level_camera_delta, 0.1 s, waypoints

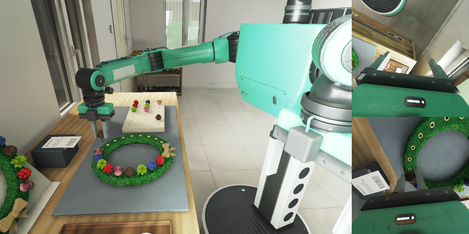R -277 379 644, 0 100 1, 99 0 -10, 28. L 193 232 225, 0 100 0, 35 0 -94, 110. Base. Camera 485, 0 43 90, 100 -1 0

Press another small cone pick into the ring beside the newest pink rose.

R497516494500499500472 L500500501500500500500 B500500501
